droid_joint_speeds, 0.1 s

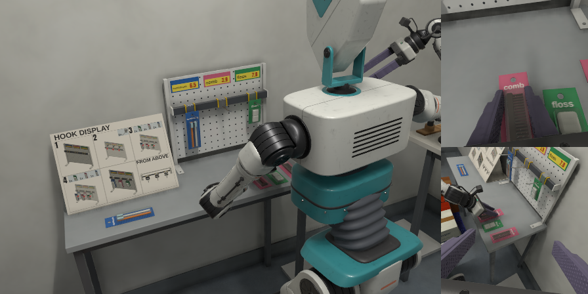R joints -37 70 95 125 -50 96 -15, 288 -336 397, 53 58 -63, 76 -65 3, 128. L joints 34 19 -70 116 -3 -92 -111, 468 30 21, 70 -4 -71, -6 -100 0, 34. Torso joints 305. Base. Camera -649 733 804, 80 -40 -45, -47 -88 -6

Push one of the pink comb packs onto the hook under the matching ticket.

[0.00, 0.00, 0.00, 0.00, 0.00, 0.00, 0.00, 0.00, 0.08, -0.02, 0.01, 0.17, -0.04, -0.17, -0.02, 0.78, 0.000, 0.000, 0.000, 0.00]
